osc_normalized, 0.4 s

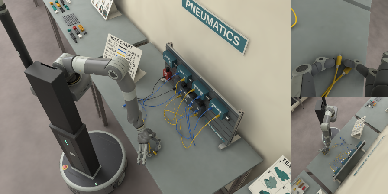R 0 -619 11, -28 -64 -71, -96 26 13, 24, tips 0 -25 158, 30 125 157, 0 22 160, -30 123 159. Base. Camera -719 -960 1515, 57 31 -76, 46 -89 -2

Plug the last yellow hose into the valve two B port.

[0.005, 0.000, -0.003, -0.012, -0.002, -0.041, 0.70, 0.000, 0.000, 0.000, 0.000, 0.000, 0.000, 0.000, 0.001, 0.006, 0.000, 0.000, 0.000, 0.000, 0.000, 0.000]
